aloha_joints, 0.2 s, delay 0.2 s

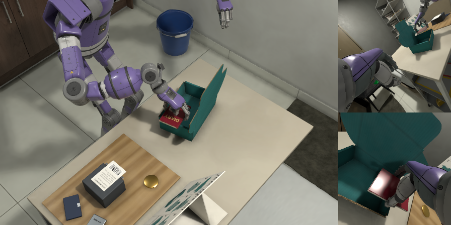R joints 82 43 -57 104 42 -75 44, 578 -157 920, 0 -1 -100, 99 13 0, 80, tips 15 -2 125, 23 93 125, 6 93 125, -10 43 56. L joints 25 52 26 99 96 -75 -47, 465 384 969, 27 -26 -93, -69 62 -37, 31, tips 15 -24 125, 24 -70 125, 6 -70 125, -10 -40 66. Torso joints 426. Base. Camera 1220 -1008 2246, -39 49 -78, 80 60 -3
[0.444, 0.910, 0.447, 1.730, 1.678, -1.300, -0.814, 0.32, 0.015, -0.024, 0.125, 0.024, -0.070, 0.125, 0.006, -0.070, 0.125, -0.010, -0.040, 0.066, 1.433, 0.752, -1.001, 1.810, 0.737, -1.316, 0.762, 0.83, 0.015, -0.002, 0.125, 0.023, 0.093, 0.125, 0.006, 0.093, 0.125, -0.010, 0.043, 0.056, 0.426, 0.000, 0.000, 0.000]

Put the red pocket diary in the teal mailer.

[0.444, 0.910, 0.448, 1.733, 1.680, -1.301, -0.813, 0.32, 0.015, -0.024, 0.125, 0.024, -0.070, 0.126, 0.006, -0.069, 0.125, -0.010, -0.040, 0.067, 1.440, 0.551, -1.088, 1.758, 0.595, -1.365, 0.891, 0.67, 0.016, 0.020, 0.125, 0.023, 0.081, 0.126, 0.006, 0.083, 0.125, -0.010, 0.044, 0.056, 0.425, 0.000, 0.000, 0.000]
